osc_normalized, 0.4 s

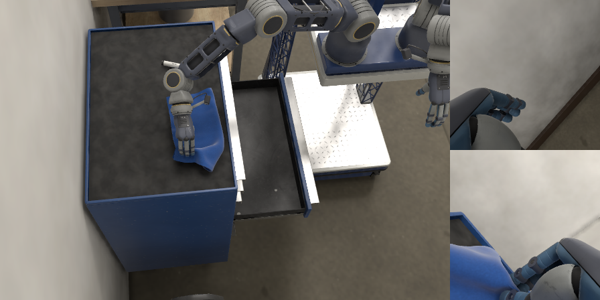R 571 -715 441, 48 1 -88, 88 2 48, 4, tips 15 23 105, 19 41 105, 3 39 106, -11 38 102. L 617 -74 663, 0 0 -100, -100 0 0, 81, tips 13 10 103, 18 -89 104, 3 -89 105, -11 -90 102. Camera 1254 -731 1745, -46 8 -88, 12 99 3

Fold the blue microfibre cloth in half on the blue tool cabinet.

[0.176, -0.069, -0.126, 0.003, 0.165, -0.007, 1.00, 0.000, 0.000, 0.000, 0.000, 0.000, 0.000, 0.000, 0.000, 0.000, 0.000, 0.000, 0.000, 0.000, 0.000, 0.000, 0.000, 0.000, 0.000, -1.00, 0.000, 0.000, 0.000, 0.000, 0.000, 0.000, 0.000, 0.000, 0.000, 0.000, 0.000, 0.000]
